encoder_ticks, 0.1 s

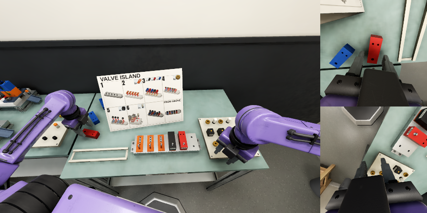R joints 134 55 56 137 -43 -91 -46, 343 -168 150, 0 0 -100, 57 82 0, 39. L joints 148 118 38 121 -61 -132 -29, 350 470 58, 0 0 -100, -100 -2 0, 50. Torso joints 714. Base. Head 14 49. Camera 126 19 607, 64 16 -75, 25 -97 0
3574,2679,2691,3605,1557,1007,1521,39,3729,3395,2484,3425,1350,549,1718,50,714,0,0,2048,2210,2601

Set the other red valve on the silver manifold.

3574,2679,2691,3605,1557,1007,1521,39,3740,3419,2448,3416,1293,580,1695,50,714,0,0,2048,2210,2601
